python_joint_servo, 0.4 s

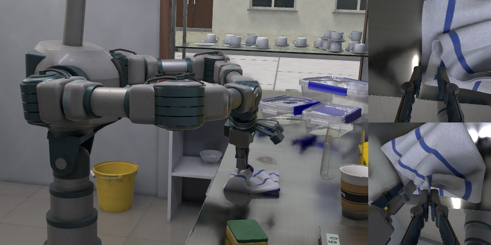R joints 101 23 -98 101 -79 60 -91, 467 53 61, -1 42 -91, -25 -88 -41, 2. L joints 96 38 -95 109 -92 89 -108, 464 144 19, 0 5 -100, 2 -100 -6, 25. Torso joints 286. Base. Camera 565 -1333 501, -18 96 -24, 98 19 3
right.servo_j([1.769, 0.407, -1.703, 1.766, -1.378, 1.040, -1.584])
right.gripper.move(0.002)
left.servo_j([1.679, 0.664, -1.656, 1.905, -1.604, 1.547, -1.882])
left.gripper.move(0.025)
torso.move(0.286)
base.move(0.000, 0.000, 0.000)

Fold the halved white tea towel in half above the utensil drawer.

right.servo_j([1.769, 0.407, -1.702, 1.765, -1.378, 1.040, -1.585])
right.gripper.move(0.000)
left.servo_j([1.674, 0.662, -1.658, 1.906, -1.609, 1.541, -1.878])
left.gripper.move(0.019)
